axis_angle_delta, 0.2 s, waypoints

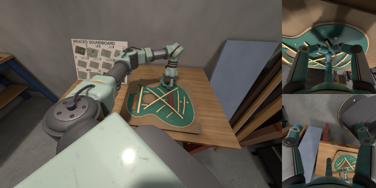R 332 -301 219, 0 0 -100, -35 94 0, 142, tips 0 -82 147, 71 41 147, -71 41 147. L 551 255 40, -23 -18 -96, 96 -22 -19, 4, tips 0 13 134, 7 -6 133, -7 -6 133. Base. Head 45 50. Camera 81 54 529, 45 46 -77, 71 -71 0

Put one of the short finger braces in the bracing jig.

right position: 0.0 0.0 0.0; index: 0.0 0.0 0.0; middle: 0.0 0.0 0.0
left position: 0.0 0.1 -0.4; rotation: 0.12 0.89 -0.43 0.4; gripper: 0.0; thumb: 0.0 -0.4 -0.2; index: -0.3 0.3 -0.3; middle: 0.4 0.3 -0.3
base: 0.0 0.0 0.0
